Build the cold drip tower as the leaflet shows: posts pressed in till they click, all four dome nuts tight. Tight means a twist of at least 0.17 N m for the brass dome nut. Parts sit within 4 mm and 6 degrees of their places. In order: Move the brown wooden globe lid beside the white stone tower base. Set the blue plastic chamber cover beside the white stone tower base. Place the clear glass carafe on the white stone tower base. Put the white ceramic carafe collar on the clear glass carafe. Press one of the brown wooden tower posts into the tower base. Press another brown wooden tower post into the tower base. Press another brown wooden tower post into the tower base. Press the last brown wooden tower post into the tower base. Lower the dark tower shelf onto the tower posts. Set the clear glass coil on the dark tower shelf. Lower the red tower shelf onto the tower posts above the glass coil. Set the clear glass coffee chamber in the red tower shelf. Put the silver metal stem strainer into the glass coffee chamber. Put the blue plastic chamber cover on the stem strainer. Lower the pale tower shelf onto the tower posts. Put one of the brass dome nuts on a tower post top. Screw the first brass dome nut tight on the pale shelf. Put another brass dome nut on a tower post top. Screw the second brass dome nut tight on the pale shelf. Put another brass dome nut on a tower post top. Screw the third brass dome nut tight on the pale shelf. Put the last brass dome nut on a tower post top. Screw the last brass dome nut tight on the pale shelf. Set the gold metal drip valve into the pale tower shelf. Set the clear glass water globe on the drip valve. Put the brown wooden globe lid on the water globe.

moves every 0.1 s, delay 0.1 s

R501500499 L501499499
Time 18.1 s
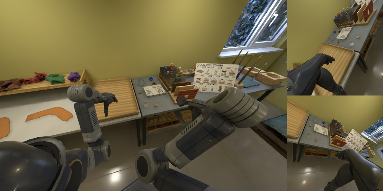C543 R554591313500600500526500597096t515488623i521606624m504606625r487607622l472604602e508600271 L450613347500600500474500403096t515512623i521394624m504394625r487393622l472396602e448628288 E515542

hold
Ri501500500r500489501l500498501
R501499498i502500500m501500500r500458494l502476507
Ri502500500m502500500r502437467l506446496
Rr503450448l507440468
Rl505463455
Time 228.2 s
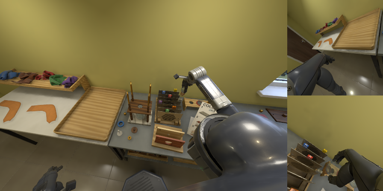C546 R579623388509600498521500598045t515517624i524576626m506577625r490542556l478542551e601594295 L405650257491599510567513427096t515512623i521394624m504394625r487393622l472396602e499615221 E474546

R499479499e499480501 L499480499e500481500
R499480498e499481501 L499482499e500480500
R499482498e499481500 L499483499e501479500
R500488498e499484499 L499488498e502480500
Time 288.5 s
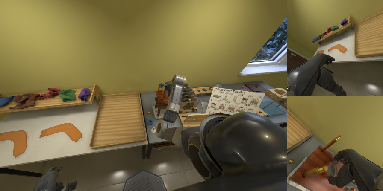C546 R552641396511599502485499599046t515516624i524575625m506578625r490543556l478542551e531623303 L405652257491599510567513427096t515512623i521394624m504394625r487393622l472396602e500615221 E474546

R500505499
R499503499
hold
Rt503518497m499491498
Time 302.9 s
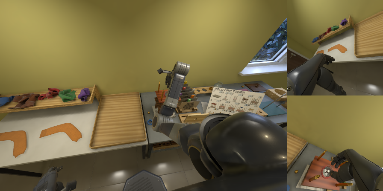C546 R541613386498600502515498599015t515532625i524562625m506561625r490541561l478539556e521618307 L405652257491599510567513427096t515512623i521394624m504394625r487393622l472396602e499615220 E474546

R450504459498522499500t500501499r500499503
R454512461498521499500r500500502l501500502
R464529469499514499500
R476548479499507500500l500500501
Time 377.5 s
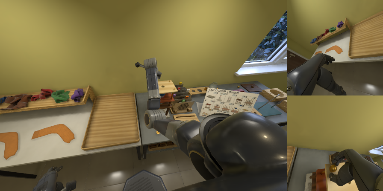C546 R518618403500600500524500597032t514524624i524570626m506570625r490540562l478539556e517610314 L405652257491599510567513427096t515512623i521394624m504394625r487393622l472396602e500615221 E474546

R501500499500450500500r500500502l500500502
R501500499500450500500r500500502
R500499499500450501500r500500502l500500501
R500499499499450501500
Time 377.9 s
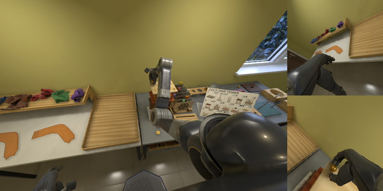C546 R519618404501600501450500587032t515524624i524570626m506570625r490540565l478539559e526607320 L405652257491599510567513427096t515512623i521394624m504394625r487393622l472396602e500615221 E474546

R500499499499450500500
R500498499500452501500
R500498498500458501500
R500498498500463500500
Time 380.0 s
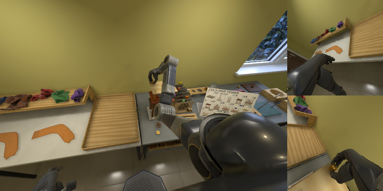C546 R519618404499600500452500588016t514532624i524563625m506562625r490540561l479540556e525608318 L405652257491599510567513427096t515512623i521394624m504394625r487393622l472396602e500615221 E474546

R499499499500549499500l500500498
R499499499500549499500t505522492i498488496r500501497l500500498
R499499499499549499500t505520493i498489496m500492497r500501497l500501498
R499499499499550500500t505519494i498489497l500501498
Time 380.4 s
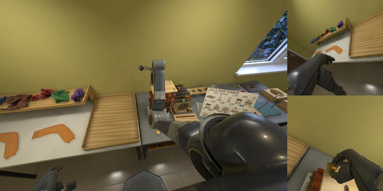C546 R519618403499600500525500597016t514531624i525563625m506561625r490541558l478540553e517610314 L405652257491599510567513427096t515512623i521394624m504394625r487393622l472396602e500615221 E474546

R499499499500550499500i497490497r500501498
R499499499500549499500t504518494m499493498l500501499
R499499500499549499500t504517495r500501499l500501499
R500499500499546499500i498491497m500494498r500502499
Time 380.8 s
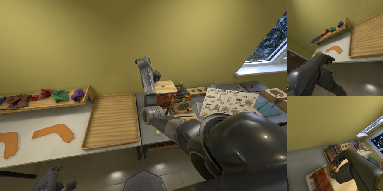C546 R518618403499600500585501553016t514531624i524563625m505561625r490542556l478542551e511600319 L405652257491599510567513427096t515512623i521394624m504394625r487393622l472396602e500615221 E474546

R500499499500540499500t504516495m501495498
R500500499500535500500t504515495
R501499499499523500500t504515496i499492498
R501499499499509500500
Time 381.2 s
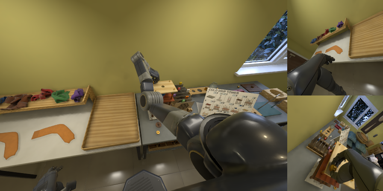C546 R518618403500600501600500506016t514531624i524563625m506561625r490543556l478542551e510584327 L405652257491599510567513427096t515512623i521394624m504394625r487393622l472396602e500615221 E474546

Ri498492497
hold
Rt504512497i498493498m500496499
R501499499500499500500t502505499i500497500m500498500
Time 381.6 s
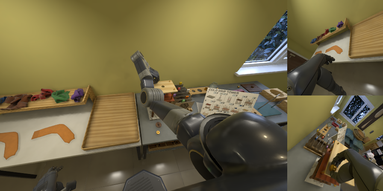C546 R518618403500600500600500504016t514531624i524563625m506561625r490543556l478542551e510583327 L405652257491599510567513427096t515512623i521394624m504394625r487393622l472396602e500615221 E474546

R501499499500496500500t500499500i501500500m500501500
R501500499500484500500t500498500i500502500m500502500
R500500499500471500500t500498500i500503500m500504500
R500500499500463500500t500497500i500505500m500504500
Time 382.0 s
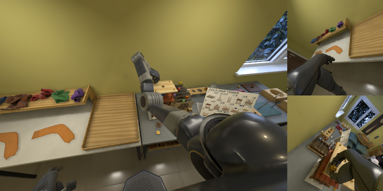C546 R519618403500600500596500528022t515528625i525565626m506564625r490543556l478542551e510592322 L405652257491599510567513427096t515512623i521394624m504394625r487393622l472396602e500615221 E474546

R501499498500457500500t500495500i500506500m500506500r500498504l500499503
R501499498500453500500i499504500e507533480
R501499498500451500500t500498500r500498507l501498506
R501499498500450500500l501499503
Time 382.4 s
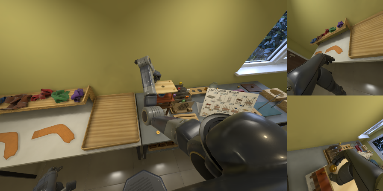C546 R518618403499600500556501583032t514523625i524570626m506569625r490541560l478540555e513607314 L405652257491599510567513427096t515512623i521394624m504394625r487393622l472396602e500615221 E474546

R501499499500450500500l500500503
R501499500500450500500r500500502l500500502
R501499500501450500500t501500500r500500502
R501500499500450501500r500500502
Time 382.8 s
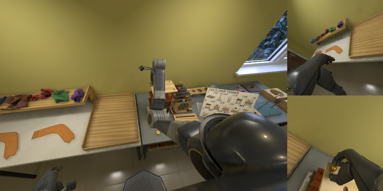C546 R519618404501600500482500598032t515523625i524570626m506570625r490540564l478540558e520610315 L405651257491599510567513427096t515512623i521394624m504394625r487393622l472396602e500615221 E474546

R500500498500450501500l501500501
R500499499500450501500
R500499499499450500500
R500498498499451500500l500499501
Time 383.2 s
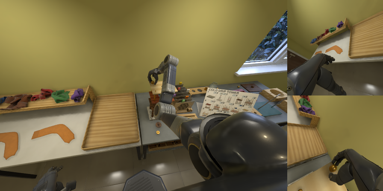C546 R519618404501600500419500559032t515523625i524570626m506570625r490541566l479540559e530602325 L405651257491599510567513427096t515512623i521394624m504394625r487393622l472396602e500615221 E474546

R500498498500456501500
R500499498500462501500
R499499498500470500500
R499498498500484500500
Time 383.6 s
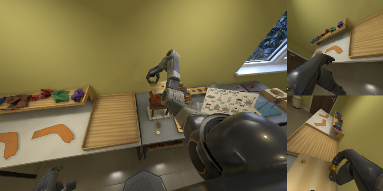C546 R518618404500600500400500504032t515523625i524570626m506570625r490540566l479539560e538586333 L405651256491599510567513427096t515512623i521394624m504394625r487393622l472396602e500615220 E474546

hold
hold
hold
hold
R500499498500501500500t500507500i500494500m500495500
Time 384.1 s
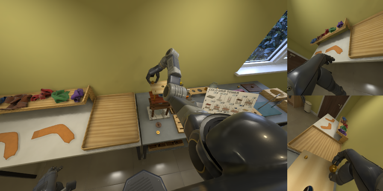C546 R519618404500600500400500500032t515523625i524570626m506570625r490540566l479539560e538584334 L405651257491599510567513427096t515512623i521394624m504394625r487393622l472396602e500615221 E474546

R500499497500503500500
R500499497501504500500t500506500i500494500m500495500
R499499498501508500500t500505500i500495500m500495500
R499499498500521500500t500507498i499496499m500496499l500500499
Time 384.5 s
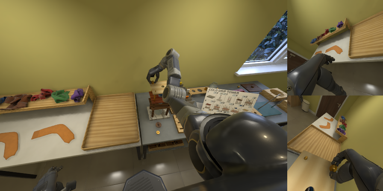C546 R519618403500600500400500505020t515530625i524564626m506565626r490540566l479539560e537588333 L405651257491599510567513427096t515512623i521394624m504394625r487393622l472396602e500615220 E474546

R500499499500534500500t501515495i498493497m500494497r500500497l501500497e482533483
R500500499500542500500t502517494i498492497m500494497
R500499498500547500500t502515495r500500497l501501497
R500499498500549500500t502517494i499490497m500493497r500500497l501500497
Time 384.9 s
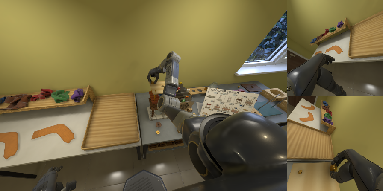C546 R519618403500600500417500556016t515532624i524564625m506563625r490540563l479539557e529603323 L405651257491599510567513427096t515512623i521394624m504394625r487393622l472396602e500615221 E474546

R500499499500549500500t503520492i498488496m499492496l500500498
R500499499500549500500m499491496r500500497l500500498
R500499499500549500500r500500497l500500498
R500499499499549500500t503522492i498487496l500501498
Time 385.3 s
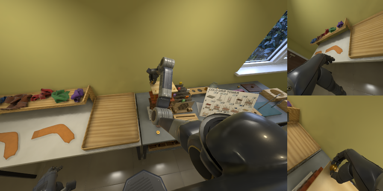C546 R519618403499600500478500598016t515532624i524563625m505562624r491540560l479539554e521611314 L405651257491599510567513427096t515512623i521394624m504394625r487393622l472396602e500615221 E474546

R500499499499550499500t503524491m500490496r499501498l500501498
R501499499500550499500
R501499499500550500500m500491496r500501498l500501499
R501499499499550500500t503522492i497488496r500501499
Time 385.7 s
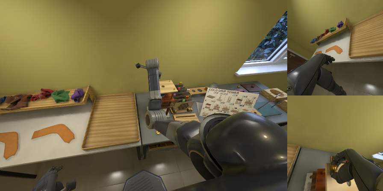C546 R519618403499600500551500586015t515532624i525563625m506562624r490541557l479540552e513607314 L405651257491599510567513427096t515512623i521394624m504394625r487393622l472396602e500615221 E474546

R501499499499549499500
R502498498500545499500t503520492i497489496m500493497r500501499l500501499
R502498498500539500500t502520493r500501499
R502499498500535500500
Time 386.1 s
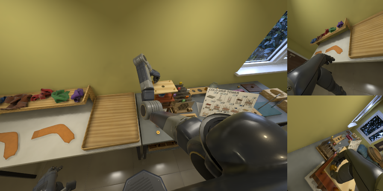C546 R519618403500600500595500532015t516532624i524563625m505562624r490542556l478542551e509591323 L405651256491599510567513427096t515512623i521394624m504394625r487393622l472396602e500615220 E474546

R502498498500524500500
hold
R502498497500502501500
hold
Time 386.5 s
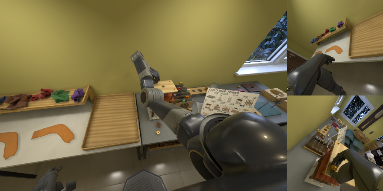C546 R519618403500600500600500504016t515532624i524563625m505562624r490542556l478542551e510583326 L405651256491599510567513427096t515512623i521394624m504394625r487393622l472396602e500615220 E474546

R501499497500500500500
hold
hold
hold
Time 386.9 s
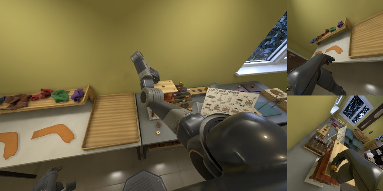C546 R519618403501600500600499503016t515532624i524563625m505562624r490542556l478542551e510583326 L405651256491599510567513427096t515512623i521394624m504394625r487393622l472396602e500615220 E474546

hold
R501498497500498501500t501511497i499495499m500497499
R502498497500494501500t500499500i500499500m500499500
R502499498500480501500t500499500i500501500m500502500
R501499498500466501500t499498500i500503500m500503500
R501499498501458500500t499498500i500504500m500505500
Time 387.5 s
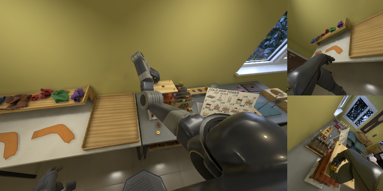C546 R519618403500600500597500524020t516528624i524564625m505563624r490542556l478542551e509593321 L405651256491599510567513427096t515512623i521394624m504394625r487393622l472396602e500615220 E474546

R501500499501453500500t499496499i500505500m500505500r500499502l500499501
R500500499500451500500t500495500m500504501r500497503l501497503
R500500499500450500500t500497500m501503501r500498506l500499504
R501500499500450500500i500501500l500499503
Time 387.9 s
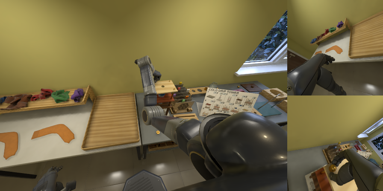C546 R519618403500600499557501582030t515524624i524569625m505568625r490540558l478540553e514608314 L405651257491599510567513427096t515512623i521394624m504394625r487393622l472396602e500615221 E474546

R501499499501450500500r500500503l500499506
R500499499501450500500r500500502
R500500499500450500500r500500502
R500499499500450501500r500500502
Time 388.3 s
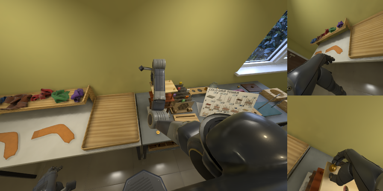C546 R519618403501600500484500599031t515523624i524569625m506569625r490540563l478539559e522610316 L405651257491599510567513427096t515512623i521394624m504394625r487393622l472396602e500615221 E474546

R500499500500450501500r500500502
R500499499499450501500r500500502
R500499499499450501500
R500499498500452501500
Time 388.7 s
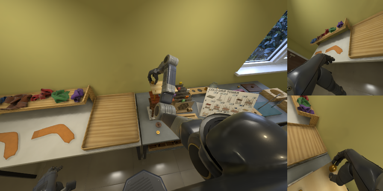C546 R519618404500600500420500560031t515523624i524569625m506569625r490540565l478539559e532600326 L405651257491599510567513427096t515512623i521394624m504394625r487393622l472396602e500615221 E474546

R499499498500457500500
R499498498500462500500
R500498497500477501500
hold
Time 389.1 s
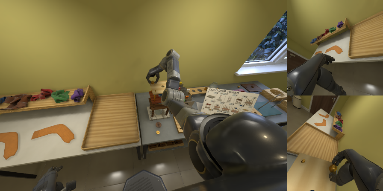C546 R519618404500600500400500503031t515523624i524569625m506569625r490540566l478539559e539585334 L405651256491599510567513427096t515512623i521394624m504394625r487393622l472396602e500615220 E474546

R499499497500499500500
hold
hold
R500499499500501500500t500503500i500497500m500497500
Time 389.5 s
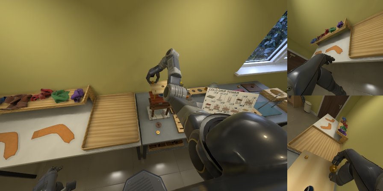C546 R519618403500600500400500500031t515523624i524569625m506569625r490540566l478539559e539585334 L405651257491599510567513427096t515512623i521394624m504394625r487393622l472396602e500615221 E474546

R500499499501502500500t500505500i500495500m500495500
R500499499501504500500m500495500
R499499498500509500500t500504500i500495500m500495500
R499499498500522500500t500504500i499500500m500496500
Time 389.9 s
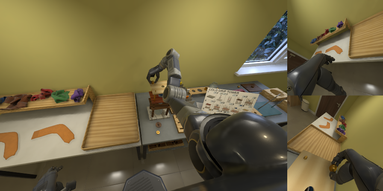C546 R519618404500600500400500508021t515528624i524565626m506564625r490540566l478539559e538588333 L405651257491599510567513427096t515512623i521394624m504394625r487393622l472396602e500615220 E474546

R499499498500534500500t500504500i500501500
R500500498500542499500t501505499i499496499m500497499
R500500498500546500500t503516495i499490497m499492496r500501498l501501498
R499499497500548500500t504526489i498485495m499487493r500500497l501501497
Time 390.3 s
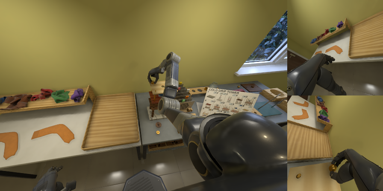C546 R519618404500600500423500564017t514531624i524564625m506561625r490540565l478539559e531604323 L405651256491599510567513427096t515512623i521394624m504394625r487393622l472396602e500615220 E474546

R499499498500549500500
R498499498500549500500t504524491i497485496m500489496r500500497l501500498
R498498498500549500500t505524491i497484495r500500497l500500498
R498498499499549499500l500500498
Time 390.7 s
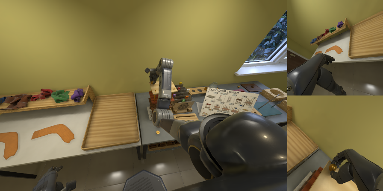C546 R519618403499600500487500599014t513533623i524564626m506558624r490540561l479540556e523611315 L405651257491599510567513427096t515512623i521394624m504394625r487393622l472396602e499615221 E474546

R498499499499550499500t505522492i498486495m500493497r500500497l500500498
R498499499500550499500t505519494i498488496m500495498l500501498
R498499499500549499500t505516495i498489497m500496499r500501497l500501498
R498499500500549499500t505514496i497490497m500497499l500501498
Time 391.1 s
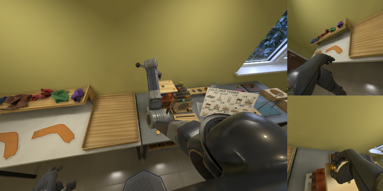C546 R519618403499600500559500581014t513532624i525563625m506558624r491540558l479540553e515607315 L405651257491599510567513427096t515512623i521394624m504394625r487393622l472396602e500615221 E474546

R498499500499549500500t505513496i497491497m500498499l500501498
R499499500499545500500t505512496i498492497m500499499r499501499
R499499501500539499500t505511497i499492498m501500500l500501499
R500499501500535499500t505513496m501499499r499501499
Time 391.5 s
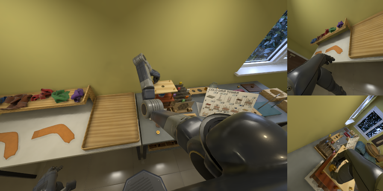C546 R519618403500600501597500525015t513531624i524563625m506558624r490541557l478542551e510592323 L405651257491599510567513427096t515512623i521394624m504394625r487393622l472396602e500615221 E474546

R500499500500524500500t506517495i498489497m500497499r500502499
R501499501m500496498
R501499501499502500500
Rt507516495
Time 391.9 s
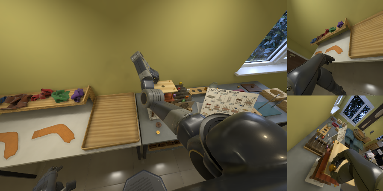C546 R518618403500600500600500504015t513532624i524563626m506559624r490543556l478542551e511583327 L405651257491599510567513427096t515512623i521394624m504394625r487393622l472396602e500615221 E474546

hold
R500500499500500500500
Rt506515495m500497499
R501500500
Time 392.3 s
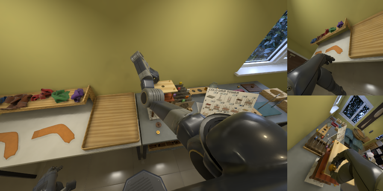C546 R518619403501600501600499503015t515531624i524563626m506558624r490543556l478542551e510584327 L405651257491599510567513427096t515512623i521394624m504394625r487393622l472396602e500615221 E474546

hold
hold
R501499501499497500500t503508498i499494498m500499499
R501499502499493501500t500500501i500499500m500500499
R501499502500481501500t500499500i500502500m500502500
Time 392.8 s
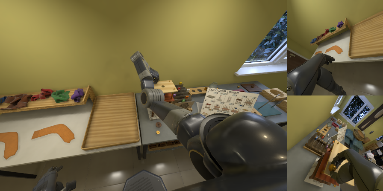C546 R519618403500600500600500507016t514530624i524564626m506558624r490543556l478542551e510585327 L405651257491599510567513427096t515512623i521394624m504394625r487393622l472396602e500615221 E474546

R501499501500467500500t500498500i500503500m500503500
R501499500500459500500t501497499i500504500m500504500
R500499500500454500500t501495500i500506500m500508500r500499502l500499501
R500499499500451500500t501494500i500504500m501508501r500497503l501497503
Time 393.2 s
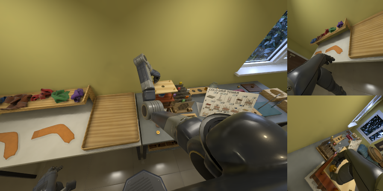C546 R519618403499600500579501561025t514526624i524568626m506564624r490543556l478542551e512602318 L405651257491599510567513427096t515512623i521394624m504394625r487393622l472396602e500615220 E474546

R501499498500450499500t501497501r500499505l500499504
R501499498500450499500r500499503l500499503
R501499499500450500500t500501500r500500502l501499505
R501499499500450501500r500499505
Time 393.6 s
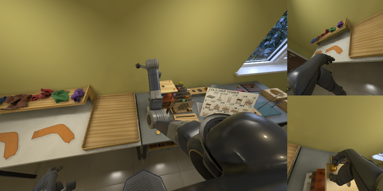C546 R519618404501600500514500599032t515523625i524570626m507570625r490541561l478539556e519611314 L405651257491599510567513427096t515512623i521394624m504394625r487393622l472396602e500615221 E474546

R501499499500450501500l501500504
R500499499500450501500r500500504l500500502
R500499500500450501500
R500499499500450500500
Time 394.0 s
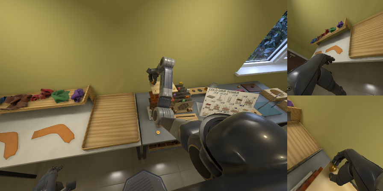C546 R519618404500600500442500581031t515524624i524570626m507570625r490540566l479539560e528607320 L405651257491599510567513427096t515512623i521394624m504394625r487393622l472396602e500615221 E474546

R500499499500450500500
R500499498500452501500
R500499498499457501500
R499498498500461500500
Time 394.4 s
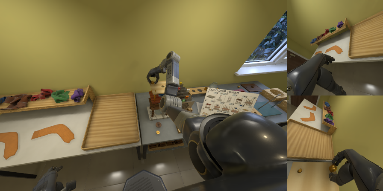C546 R518619404500600500403500523031t515524624i524570626m507570625r490541566l479539560e537593331 L405651257491599510567513427096t515512623i521394624m504394625r487393622l472396602e499615220 E474546

R500498497500475500500
R500498497500491500500
hold
hold
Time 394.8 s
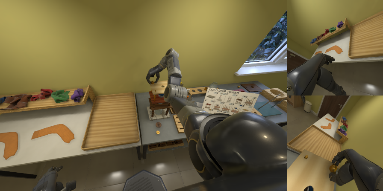C546 R519618404500600500400500500031t515524624i524570626m507570625r490541566l479539560e539585334 L405651256491599510567513427096t515512623i521394624m504394625r487393622l472396602e500615220 E474546

R500499499500501500500t500502500i499496500m500498500
R500499499500503500500t500510500i499488500m500489500
R500499499500505500500t500511500i500488500m500488500
R499499498500508500500t500509500i500496499m500495500
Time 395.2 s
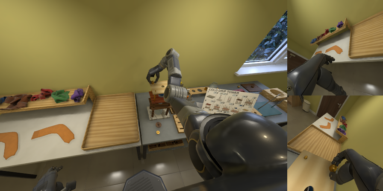C546 R519618404500600500400500504019t515530625i524563627m507563626r490541566l479539560e539586333 L405651257491599510567513427096t515512623i521394624m504394625r487393622l472396602e500615220 E474546

R500500498500520500500t500505498i499494498m499498498
R500500498500532500500t502516494i498489496m499493496r500500498l500501498
R500499498500538500500t504526489i497483494m499487494r500500497l501500497
R500499498500539500500t505529488i497482494m499486494l501500497
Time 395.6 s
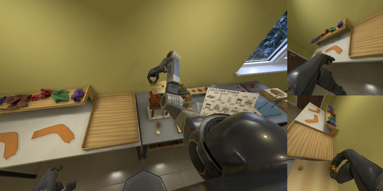C546 R519618404500600500411500545015t514532624i525562626m506561625r490541564l479539558e535599327 L405651257491599510567513427096t515512623i521394624m504394625r487393622l472396602e500615221 E474546

R500499498500539500500t505529488i496482493r500500497l501501497
R500498498500536500500i496482493m500487494r500500497l501500498
R500498499500522499500r500500497l500500498
R500498499500507499500r500500497l500500498
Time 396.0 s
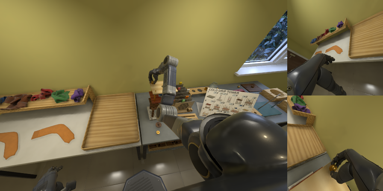C546 R519618404500600500443500582014t513532624i525562626m505560625r490540561l479539555e530608320 L405651257491599510567513427096t515512623i521394624m504394625r487393622l472396602e500615221 E474546

hold
Rr500501497l500501498
R500498499500503500500
R499499499500517500500
